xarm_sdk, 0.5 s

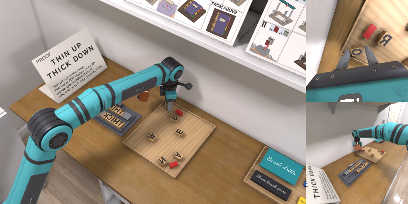R 882 -279 37, 0 0 -100, -80 -60 0, 46. Base. Camera 13 -717 1137, 57 34 -75, 52 -85 1
arm.set_servo_cartesian([881.7, -279.4, 36.9, -179.9, 0.1, -53.2])
arm.set_gripper_position(357)
base.move(0.0, 0.0, 0.0)

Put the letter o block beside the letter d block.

arm.set_servo_cartesian([881.0, -279.2, 29.3, -179.8, 0.1, -53.3])
base.move(0.1, 0.0, 0.0)
